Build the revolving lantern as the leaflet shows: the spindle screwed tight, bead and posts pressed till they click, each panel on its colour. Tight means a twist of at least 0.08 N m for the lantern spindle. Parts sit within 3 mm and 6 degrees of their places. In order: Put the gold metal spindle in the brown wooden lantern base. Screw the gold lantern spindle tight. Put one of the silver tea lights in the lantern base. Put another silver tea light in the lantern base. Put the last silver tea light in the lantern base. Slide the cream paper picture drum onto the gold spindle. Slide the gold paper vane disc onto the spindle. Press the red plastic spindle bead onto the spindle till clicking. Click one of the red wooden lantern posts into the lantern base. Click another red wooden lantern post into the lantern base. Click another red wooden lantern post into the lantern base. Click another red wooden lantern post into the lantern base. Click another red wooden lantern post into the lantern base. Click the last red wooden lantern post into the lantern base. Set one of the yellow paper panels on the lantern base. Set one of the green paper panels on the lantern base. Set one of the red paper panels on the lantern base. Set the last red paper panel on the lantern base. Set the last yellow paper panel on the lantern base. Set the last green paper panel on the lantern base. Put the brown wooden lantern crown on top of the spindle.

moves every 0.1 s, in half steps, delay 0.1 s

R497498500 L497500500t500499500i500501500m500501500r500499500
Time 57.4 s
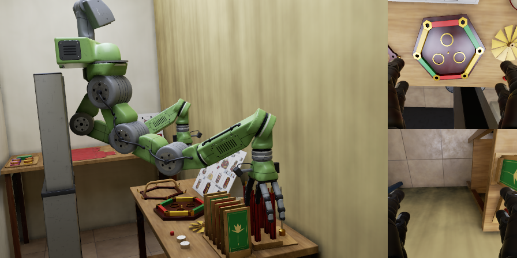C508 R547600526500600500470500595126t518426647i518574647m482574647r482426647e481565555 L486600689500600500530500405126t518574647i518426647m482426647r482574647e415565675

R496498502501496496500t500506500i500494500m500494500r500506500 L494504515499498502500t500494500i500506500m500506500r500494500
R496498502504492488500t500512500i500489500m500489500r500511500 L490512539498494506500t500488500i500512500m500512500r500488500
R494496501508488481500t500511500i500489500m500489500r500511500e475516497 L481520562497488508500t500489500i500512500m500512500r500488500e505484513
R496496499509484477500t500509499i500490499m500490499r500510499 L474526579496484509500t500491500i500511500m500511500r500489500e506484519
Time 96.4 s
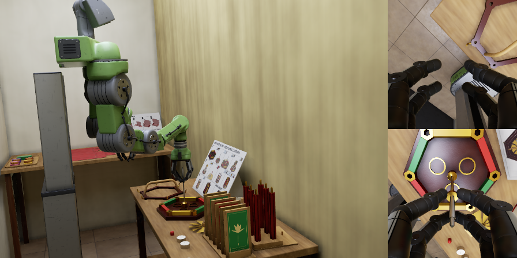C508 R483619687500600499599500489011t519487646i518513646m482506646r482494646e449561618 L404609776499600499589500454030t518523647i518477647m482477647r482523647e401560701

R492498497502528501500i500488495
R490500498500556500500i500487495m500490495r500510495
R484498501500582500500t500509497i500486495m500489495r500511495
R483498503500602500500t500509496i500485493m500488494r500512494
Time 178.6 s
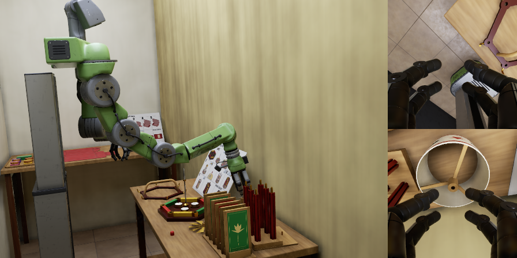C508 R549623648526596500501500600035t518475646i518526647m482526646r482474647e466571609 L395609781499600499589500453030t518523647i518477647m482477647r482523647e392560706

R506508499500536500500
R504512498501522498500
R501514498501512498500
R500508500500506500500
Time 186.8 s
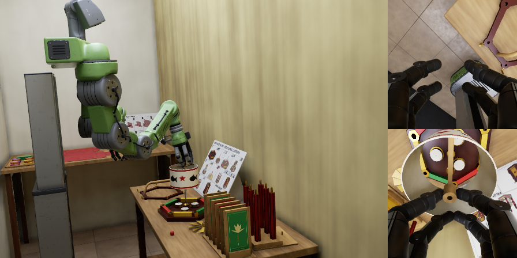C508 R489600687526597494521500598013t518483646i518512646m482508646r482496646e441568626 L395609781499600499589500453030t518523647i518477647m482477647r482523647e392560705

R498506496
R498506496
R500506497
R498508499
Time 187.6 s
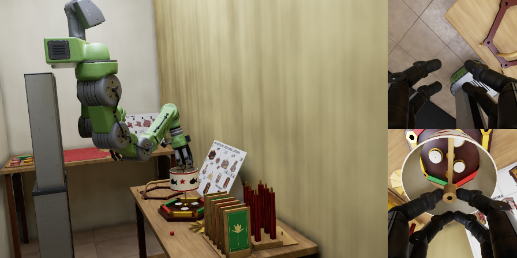C508 R489603687526596495521500598013t518482646i518511646m482508646r482496646e441569625 L395609781499600499589500453030t518523647i518477647m482477647r482523647e392560705

R498506496
hold
hold
R501506496
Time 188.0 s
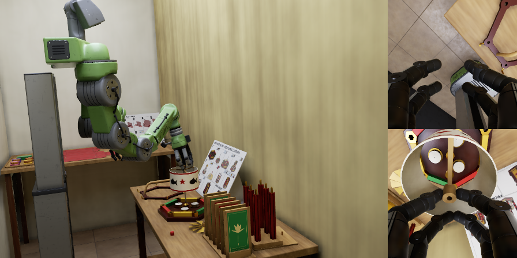C508 R489603687526597495521500598013t518482646i518511646m482508646r482496646e441569625 L395609781499600499589500453030t518523647i518477647m482477647r482523647e392560705

hold
R502508494
R500508493
R499510492
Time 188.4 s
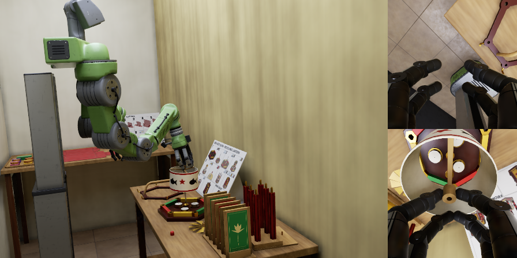C508 R489603687525597495521500598013t518482646i518511646m482508646r482496646e441569625 L395609781500600499589500453030t518523647i518477647m482477647r482523647e392560705

R499512492
R500514493
R502516494
hold
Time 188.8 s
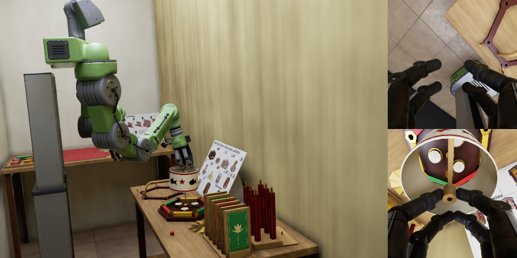C508 R489603687526597495521499598013t518482646i518511646m482508646r482496646e441570625 L395609781500600499589500453030t518523647i518477647m482477647r482523647e392560705

hold
hold
R502516494
R503516492
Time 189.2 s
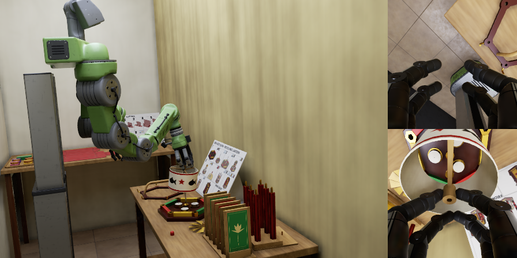C508 R489603687525597495521499598013t518482646i518511646m482508646r482496646e441570625 L395609781500600499589500453030t518523647i518477647m482477647r482523647e392560705

R501516491
R501512491
R499504492
R497502493
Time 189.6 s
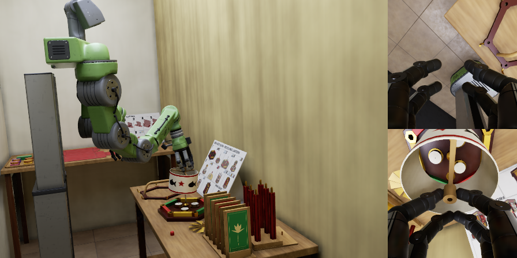C508 R489605687525597495521500598013t519483646i518512646m482508646r482496646e441571624 L395609781499600499589500454030t518523647i518477647m482477647r482523647e392560705

R499504494
R501506496
hold
hold
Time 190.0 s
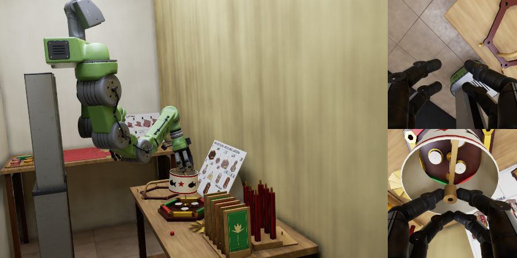C508 R489606687525597495521500598013t519483646i518512647m482508646r482496646e441571624 L395609781499600499589500453030t518523647i518477647m482477647r482523647e392560705

R501514496
R500524497
R501528496
R501528496
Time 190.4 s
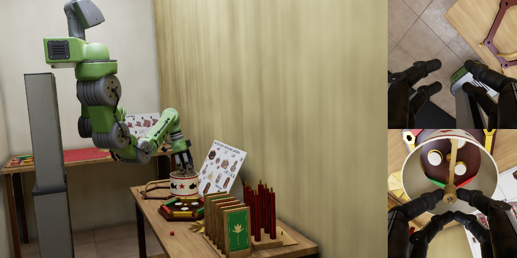C508 R489610687525597494521500598013t519483646i518512647m482508646r482496646e441572624 L395609781499600499589500453030t518523647i518477647m482477647r482523647e392560705

R501524496
R501520496
R502512494
hold
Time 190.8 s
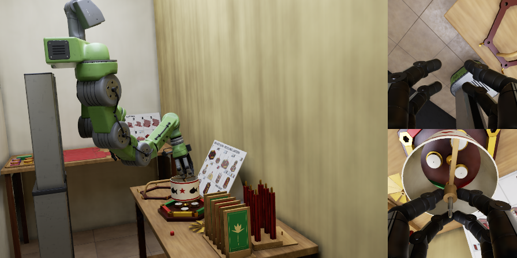C508 R489614687525597494521500598013t519483646i518512647m482508646r482496646e440574623 L395609781499600499589500453030t518523647i518477647m482477647r482523647e392560705

hold
R501502496t500503499i500494498m500496498r500505498
Rt500501500i500498500m500498500r500502500
Rt500499500i500501500m500501500r500499500
Rt500498500m500501500r500499500
Rt500498500i500502500m500502500r500498500
R501496496t500497500i500503500m500503500r500497500
R501478496t500493501i500508500m500507500r500493500
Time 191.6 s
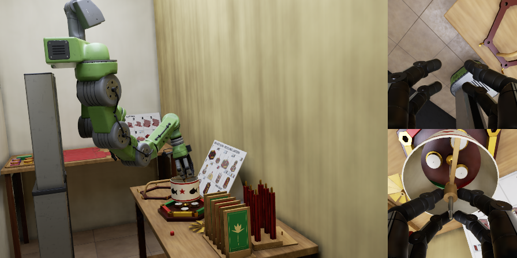C508 R489614687525597494521500598016t519482646i518514647m482510647r482493647e440574623 L395609781499600499589500453030t518523647i518477647m482477647r482523647e392560705

R499458497t500488501i500513500m500515500r500482500
R502450497502498501500t500492500i500510500m500514500r500483500
R507454493502494504500t500497500
R521472483500482510500t500502500
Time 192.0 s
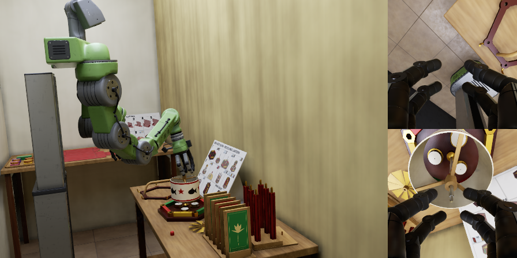C508 R490606686525597496520499598038t519471647i518525647m482523647r482478647e442571624 L395609781499600499589500453030t518523647i518477647m482477647r482523647e392560705

R537494472500470517500t500503500
R544512458501460523500
R545520449501452527500
R540524443498448528500
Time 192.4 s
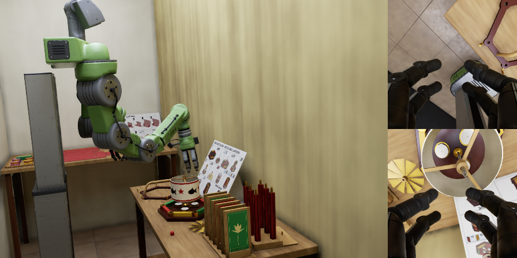C508 R498606680512599500496500600036t519474647i518526647m482526647r482474647e449569620 L395609781499600499589500453030t518523647i518477647m482477647r482523647e392560705

R532524440493446527500
R525528439492446526500
R520532443490446525500
R516538443487444522500
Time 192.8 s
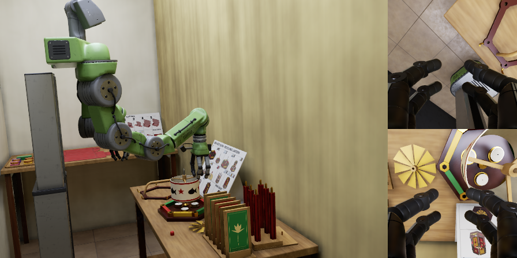C508 R504612668492600496457500590036t519474647i518526647m482526647r482474647e456565617 L395609781499600499589500453030t518523647i518477647m482477647r482523647e392560706

R513544443482444522500
R506550443481446521500
R500554447480446518500
R497554449480444515500
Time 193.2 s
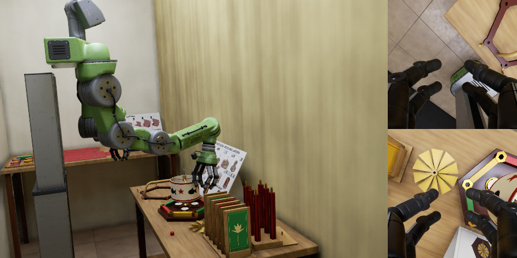C508 R506622655481596478425500566036t519474647i518526647m482526647r482474647e461561618 L395609781499600499589500453030t518523647i518477647m482477647r482523647e392560705

R495552451478444511500
R493552451476444510500
R493552451475446507500
R493550454475448505500
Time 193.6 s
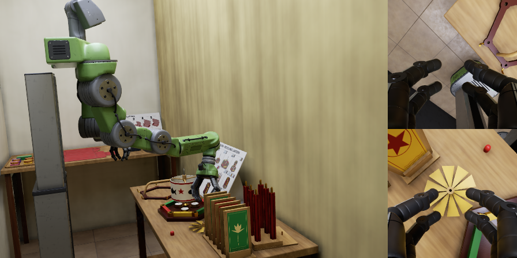C508 R505634644486588455404500529036t519474647i518526647m482526647r482474647e459563621 L395609781499600499589500453030t518523647i518477647m482477647r482523647e392560705

R490550459479452502500
R493542471484464501500
R494536481490478500500
R498522492495488497500
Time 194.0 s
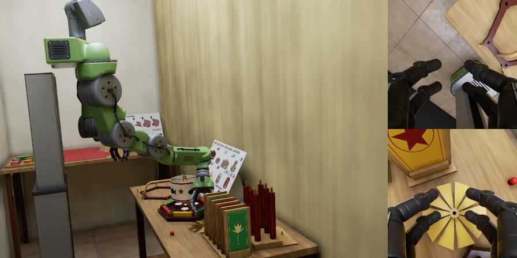C508 R505644637500580440400499499036t519474647i518526647m482526647r482474647e456567621 L395609781499600499589500453030t518523647i518477647m482477647r482523647e392560705

R497512493
R498504496500498500500
hold
hold
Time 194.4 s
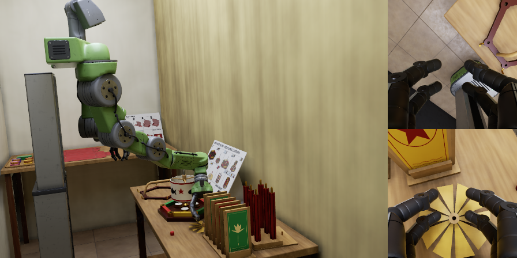C508 R505646636503579439400500495036t519474647i518526647m482526647r482474647e455568621 L395609781499600499589500453030t518523647i518477647m482477647r482523647e392560705

hold
R496512502t500505500i500494500m500495500r500506500
R495524504
R495524504t500505500i500494500m500495500r500506500
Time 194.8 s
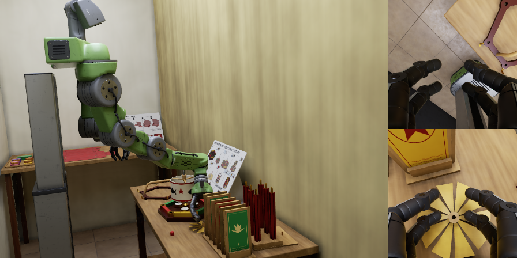C508 R504649636503579439400500495029t519478647i518523647m482523647r482478647e456568622 L395609781499600499589500453030t518523647i518477647m482477647r482523647e392560705

R497518500t500505500i500494500m500495500r500506500
R498512499501500498500t500505500i500494500m500495500r500506500
R497508498t500505500i500494500m500495500r500505500
Rt500505500i500494500m500495500r500506500
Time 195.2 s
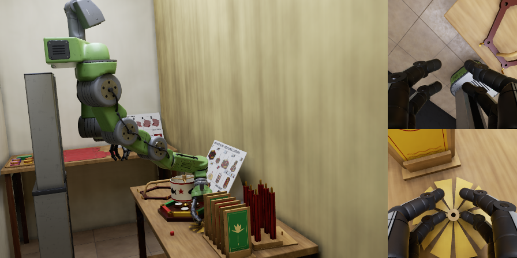C508 R504651637504579439400501495016t519484646i518516647m482519647r482482647e456568623 L395609781500600499589500453030t518523647i518477647m482477647r482523647e392560705

Rt500505500i500494500m500495500r500507499
Rt500505500i500494500m500495500r500507499
Rt500505500i500494500m500499500r500507499
Rt500505500i500494500m500499500r500507499
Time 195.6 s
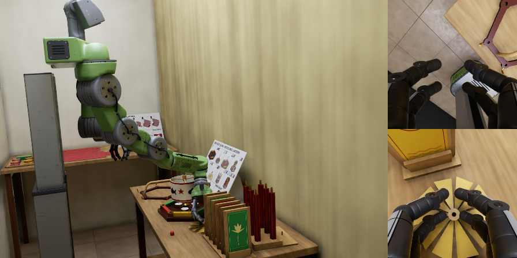C508 R504651637504579439400501495003t519490647i518509647m482517647r482483648e456568623 L395609781499600499589500453030t518523647i518477647m482477647r482523647e392560706

Rt500505500i500495500r500508499
Rt500504500r500508499
Ri500497499r500508499
Rr500509499
Rr500509498
Rr500510498
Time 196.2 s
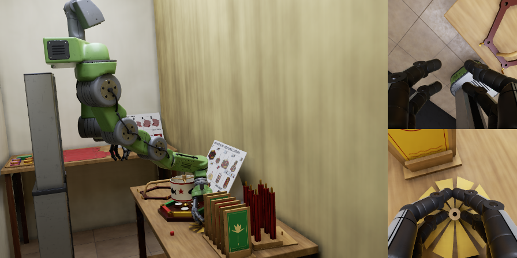C508 R505651638504579439400502495000t519494647i518507648m482519647r482486649e456568623 L395609781499600499589500453030t518523647i518477647m482477647r482523647e392560706

Rm500498499r500510498
hold
Rr500510498
R493502493t500505498i500492497m500492498r500510496
R492492490t500506497i500490496m500490497r500512495
R496476492
R499460494
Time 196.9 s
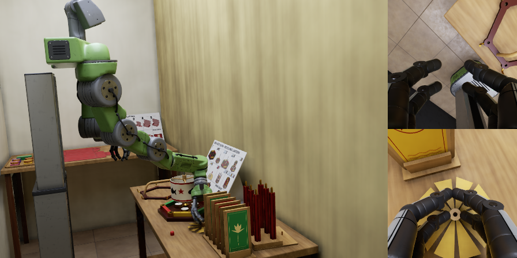C508 R504649637503579439400501495000t519494647i518506648m482518647r482490647e455569621 L395609781499600499589500453030t518523647i518477647m482477647r482523647e392560706

R498456496i500491496
R497460498
R498474499
hold
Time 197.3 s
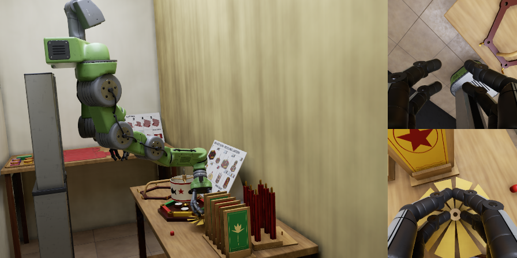C508 R504641637503579439400501495000t519494647i518506647m482518647r482490647e453567620 L395609781499600499589500454030t518523647i518477647m482477647r482523647e392560706

hold
hold
hold
R498478503500496500500
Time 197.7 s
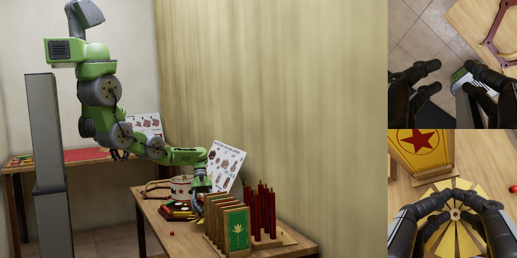C508 R504641637503579439400500495000t519494647i518506647m482518647r482490647e454567620 L395609781499600499589500453030t518523647i518477647m482477647r482523647e392560705

R496454512502490501500
R496430519503484499500
R493418524502478501500
R493412531502476501500
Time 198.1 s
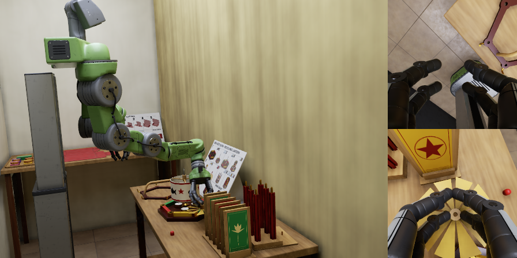C508 R504627641510580441401500484000t519494647i518506647m482518647r482490647e450562619 L395609781499600499589500453030t518523647i518477647m482477647r482523647e392560705

R494410540500476500500
R490410549500476500500
R484414555502474501500
R476424559499472502500
